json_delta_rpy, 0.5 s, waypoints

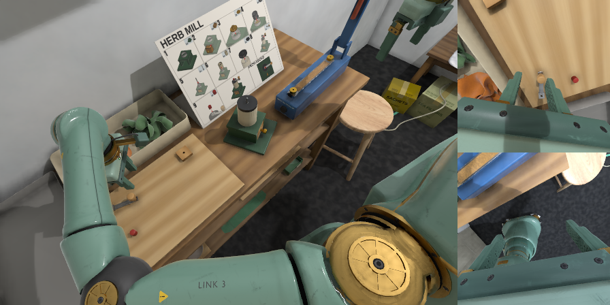R 423 -238 246, 0 0 -100, 0 -100 0, 110. L 518 517 110, 0 0 -100, -92 40 0, 42. Base. Camera 158 376 641, 47 -19 -86, -48 -87 -7

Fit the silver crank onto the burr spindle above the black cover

{"right": {"position": {"x": 0.3, "y": -0.2, "z": -0.3}}, "left": {"position": {"x": -4.6, "y": 105.9, "z": -39.9}, "rotation": {"roll": 0.0, "pitch": -0.2, "yaw": 17.2}}}
